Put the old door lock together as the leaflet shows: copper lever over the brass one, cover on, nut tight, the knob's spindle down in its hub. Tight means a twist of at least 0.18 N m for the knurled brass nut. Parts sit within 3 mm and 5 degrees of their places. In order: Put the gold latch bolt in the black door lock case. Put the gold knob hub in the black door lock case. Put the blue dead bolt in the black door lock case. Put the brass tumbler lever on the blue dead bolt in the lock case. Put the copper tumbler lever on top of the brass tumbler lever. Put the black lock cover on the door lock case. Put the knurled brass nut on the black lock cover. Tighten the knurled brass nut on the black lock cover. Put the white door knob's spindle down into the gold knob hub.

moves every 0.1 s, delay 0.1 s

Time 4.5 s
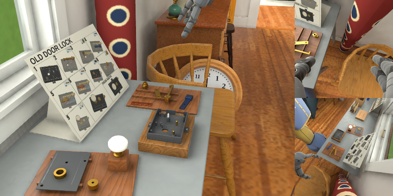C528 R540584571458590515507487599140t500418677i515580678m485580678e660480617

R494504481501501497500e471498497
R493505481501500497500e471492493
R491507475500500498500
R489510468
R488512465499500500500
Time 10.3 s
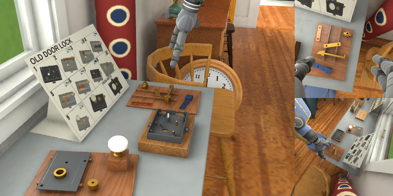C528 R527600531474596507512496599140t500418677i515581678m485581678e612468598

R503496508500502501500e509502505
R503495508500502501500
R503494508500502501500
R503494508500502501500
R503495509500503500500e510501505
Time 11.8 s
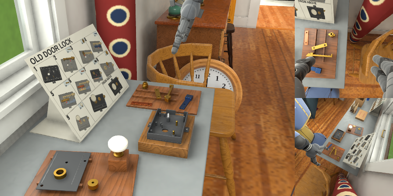C528 R532594548472596507526500597140t500418677i515581678m485581678e632470607

R506496511499504501500
R506496510499503501500e516509509
R507496510499503501500e516508508
R508496510499503500500e516509508
R507497509498503500500e516511509
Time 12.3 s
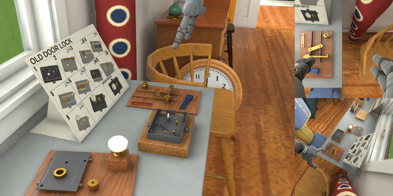C528 R535592555471595506532504595140t500418677i515581678m485581678e640473611

R507498509498503501500e516512509
R507498509498503501500
R508499508498503500500
R507499508498503500500
R507499507498503501500
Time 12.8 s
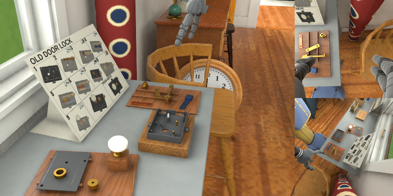C528 R539592560470595503537509592140t500418677i515581678m485581678e651480616

R507500506498503501500e515514508
R507500506498503500500
R507500505497502500500
R507501504497502500500
R506502503497502501500
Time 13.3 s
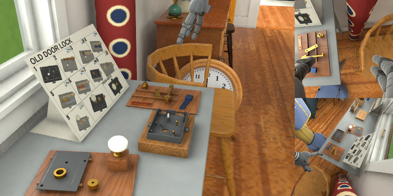C528 R542593564469595499541514590140t500418677i515581678m485581678e658487620

R506502502497502500500e512520509
R506502501497502500500e511522509
R505503500497502500500e511521509
R504503499497502500500e510520509
R504504498496501500500e510521508
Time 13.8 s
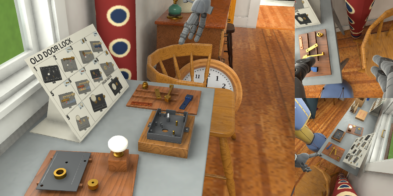C528 R545595564469595495544520588140t500418677i515581678m485581678e663495623

R504503498496501500500e510520507
R503503497497501500500e508519507
R503503496497501500500e506520506
R502504494496500500500e506521506
R502504493496500500500e506520506
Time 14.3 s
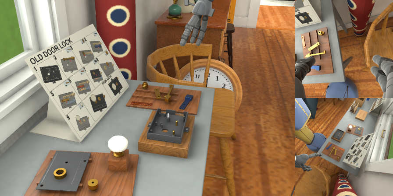C528 R546598563468594488545526585140t500418677i515581678m485581678e667506627

R501504492496500500500e503519505
R501504491497500500500e501517504
R501504491497499500500e502517504
R500504490496499500500e502518504
R499503490496499500500e500517503
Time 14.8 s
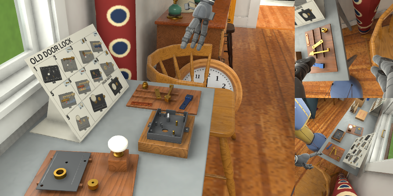C528 R546601558468593480544533583140t500418677i515581678m485581678e667519630

R499503489497499500500e499515503
R499503488497499500500e497515502
R498502486497498500500e497515503
R497502486497498500500e496515503
R497501486497498500500e496515503
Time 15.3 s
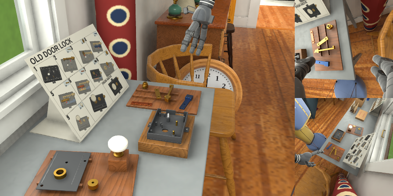C528 R545603553469591474542538582140t500418677i515581678m485581678e665527631

R497501485497497500500e495512502
R497500485497497500500e495512502
R497500484497498500500e493512501
R497499484497497500500e492510500
R497500483498497500500e490509500
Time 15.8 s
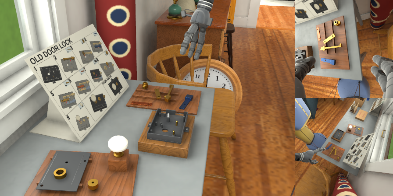C528 R543604544470590467538543582140t500418677i515581678m485581678e658536632

R497499484498497500500e491509501
R496498483498497500500e490508500
R496497483498496500500e490506500
R497498484499496500500e488506499
R496497484499497500500
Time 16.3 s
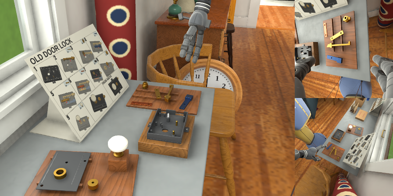C528 R540604536472589463533545583140t500418677i515581678m485581678e652540631

R497496484499497500500
R497496484499496500500
R497496484499496501500
R497495484499496501500
R497494485500496500500
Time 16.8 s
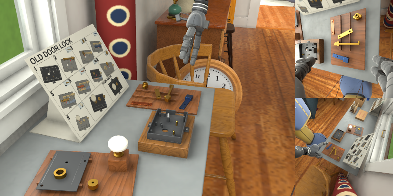C528 R538603528474588460527547584140t500418677i515581678m485581678e643545631

R497494485500496500500
R497495485500497500500
R498495486501497500500
R498494486501496500500
R497493487501496500500
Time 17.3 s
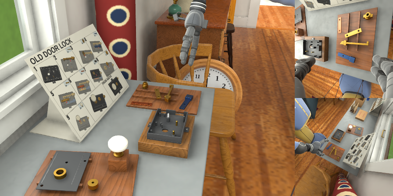C528 R536600520477588458521546586140t500418677i515581678m485581678e631550628

R498493487501496500500e491487499
R498493487501497501500
R499493487502496501500
R498493487502496500500
R498493490502497500500
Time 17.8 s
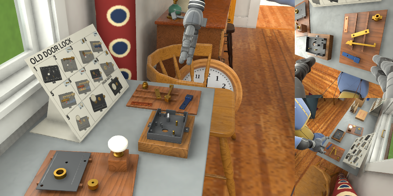C528 R535598515479589459515544588140t500418677i515581678m485581678e625547627

R499493491502497500500e496481499
R500492491502497501500
R499491490502497501500
R499491490503497500500e498461499
R499493492503497500500e500463499
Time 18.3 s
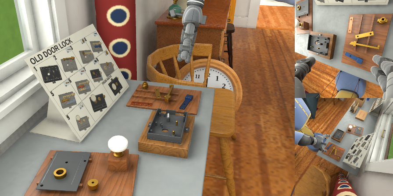C528 R534595511481590461510541590140t500418677i515581678m485581678e618542625

R500491494503497500500e500467499
R500488493503497500500e496469496
R499488493504497501500e494475496
R499490494504497501500e494480496
R500492495503498500500e495488497
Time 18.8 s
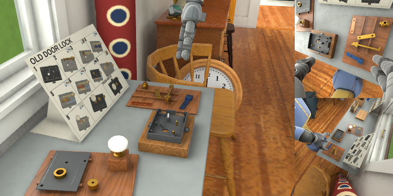C528 R533591508482592465506536593140t500418677i515581678m485581678e614528622

R500493496502498500500e496491497
R500493496503498500500e495491498
R500493497503498501500e496492497
R501493497503499501500e498492498
R501493498502499500500e499490497
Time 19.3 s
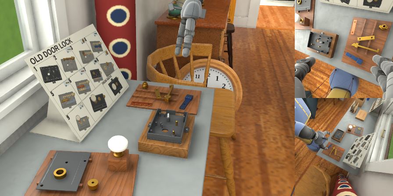C528 R532588507482593469503532595140t500418677i515581678m485581678e611523620

R500493498502499500500e499489497
R500494498503499501500e498491497
R501494498503499501500e498492497
R501493499503499500500e498493498
R501494500502499500500e500493498
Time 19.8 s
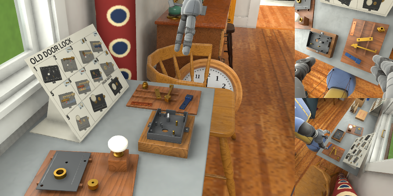C528 R532585507482595473501528596140t500418677i515581678m485581678e609517618

R500494499502499501500e501494499
R500494499502499501500e501494499
R501495499502500500500e501493499
R501494499502500500500e501493499
R501494500502499500500e501494499
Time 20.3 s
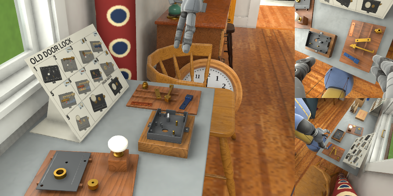C528 R532583507482595476500524597140t500418677i515581678m485581678e608511616

R501495500502499501500e502495499
R501495500502500501500e501495498
R501495500502500500500e501495499
R501495499
R501496499501500500500
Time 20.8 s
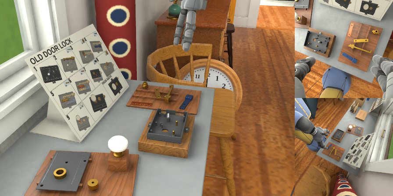C528 R532581508482596479499521598140t500418677i515581678m485581678e608507615

R501496500
R501496500501500501500e502498499
R501497500502500501500e502496500
R501497499e502497500
hold
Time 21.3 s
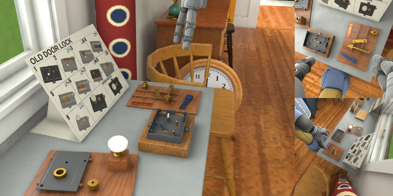C528 R532580508481596481499519598140t500418677i515581678m485581678e608505615

R501498499
R501498500
hold
hold
hold
R495505504502500498500e498494497
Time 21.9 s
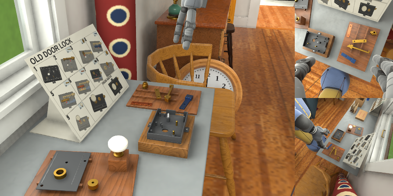C528 R532580509481596481499519598140t500418677i515581678m485581678e608504614

R488515510504501496500e494485492
R482531514508503493500e482477483
R480544516511504491500e468482476
R481554514511504491500e460495475
R486559511509504492500e460507478
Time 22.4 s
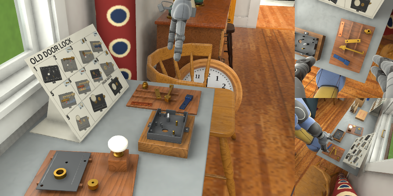C528 R525592515491599491503509600140t500418677i515581678m485581678e599495607

R492557508507503495500e467515485
R496553505504502497500e474519489
R499542502502501499500
R500527499
R501512499
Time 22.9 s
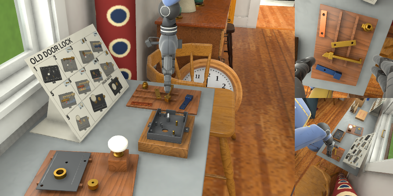C528 R520622519501600502508498600140t500418677i515581678m485581678e583501599

R502503499
hold
hold
R503504498501500500500
R505511497
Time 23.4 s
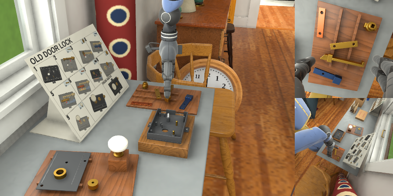C528 R520625519500600502508498600140t500418677i515581678m485581678e582503599

R504514497
R502512498
R501509499500501500500
R501507499
R501505499
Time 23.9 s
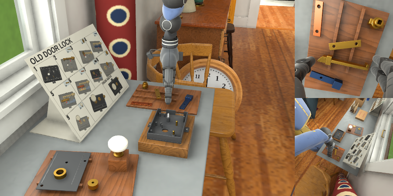C528 R521632518501600503509497600140t500418677i515581678m485581678e579506598

R501503499
hold
hold
Rt500505500i500496500m500496500
Rt500513500i500488500m500488500
Ri500488500m500488500
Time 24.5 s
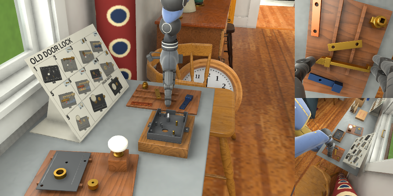C528 R521634518501600503509497600134t500421677i515578678m485578678e579507598

Rt500503500i500499500m500499500
Rt500499501i500503501m500497502
Rt500503502i500500501m500494502
Rt500506502i500495501m500491502
hold
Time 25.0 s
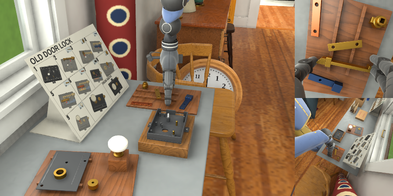C528 R521634518501600503509497600127t500425677i515572679m485575678e579507598

Rt500509501i500494500m500489501
hold
Rm500489501
Rt500509500i500498500m500488501
hold
R501497500
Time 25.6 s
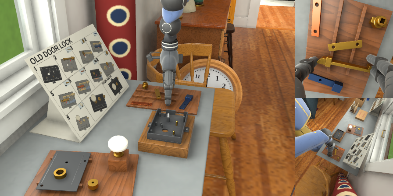C528 R521634518501600503509497600122t500426677i515565679m485575678e579507598

R501494499
R501490499e502495500
R501487499
R501485499
R501485499
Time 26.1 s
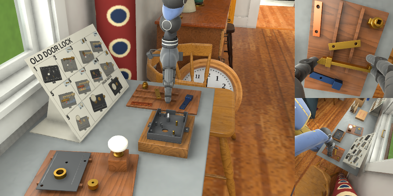C528 R521631519501600503509497600121t500426677i515565679m485576677e580505598

R501486499
R501489499
R500493499
hold
R501498499
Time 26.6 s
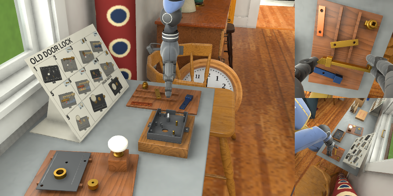C528 R521625519501600503509497600121t500426677i515565679m485576677e581503598

hold
R501496499
R501487497500504501500
R500477493500509503500
R500473486499519509500e510492504
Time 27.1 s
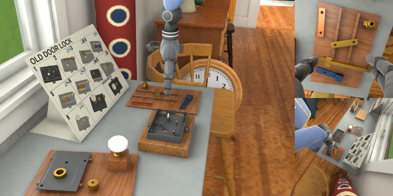C528 R521621517499600503515497599121t500426677i515564679m485576677e582502599

R500475480498528516500e511493505
R500478478497533518500e507495503
R499483477494535516500e501498500
R499487476491536513500e497499497
R498489474489537509500e492496493
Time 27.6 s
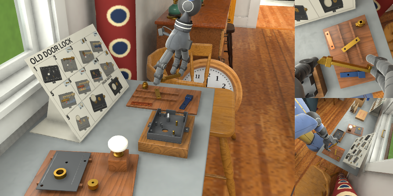C528 R519611506473596504568517572121t500426677i515564679m485576677e583498598

R497490473487538504500e489496491
R496491472485539502500e487497488
R497493473485539501500e487498488
R497494473485540500500e486499487
R496496472485540500500e485500486
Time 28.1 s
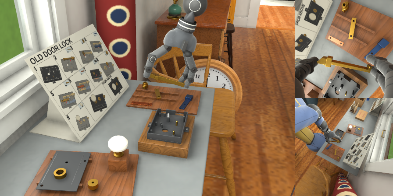C528 R517608493469595501595530510121t500427677i515564679m485576677e577494591

R496497471484541499500e485501486
R497499471484541499500e485501486
R497500470484542499500
R497501470485541498500
R495503470487542492500e478505477
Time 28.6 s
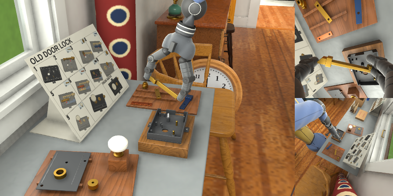C528 R514608478469595497571521433121t500427677i515564679m485576677e567493581

R494506469488543486500e475505472
R493511466492544481500e468509464
R493517466496543478500e465515460
R495521474498531483500e473518469
R498522484500516493500
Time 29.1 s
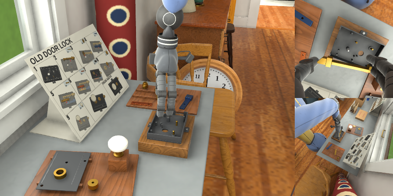C528 R511615461497600498503498400121t500427677i515564679m485576677e551497562

R501514494500506499500
R502504498
hold
hold
hold
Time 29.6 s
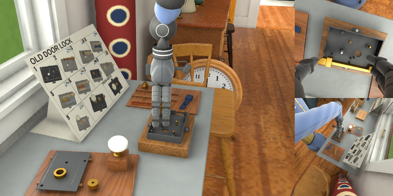C528 R511620458500600498493498400121t500427677i515564679m485576677e546501558

Rt500508501m500486502
hold
R500499500
hold
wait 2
R503501498
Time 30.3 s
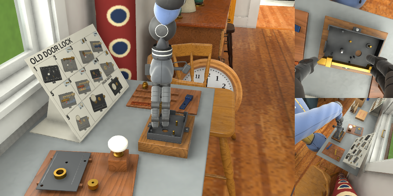C528 R511621458500600498494498400121t500426677i515564679m485576677e546501558

R505505498501500500500
R504507498
R502506499
R501503501
R501500503
